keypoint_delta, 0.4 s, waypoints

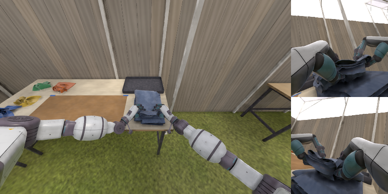R 77 639 544, -65 53 55, -19 -81 56, 7, tips 20 36 154, 33 60 154, 6 65 156. L -19 640 543, 64 53 56, -18 81 -56, 7, tips 21 -36 155, 31 -63 155, 5 -65 157. Base. Head 0 42. Camera 1551, 0 67 74, 100 0 0

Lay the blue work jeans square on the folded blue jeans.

R500520482499490510502499501t504534489i496483492m501489494 L500518482502490511499500501t503466489i498519492m502513493 B500500500 E500500
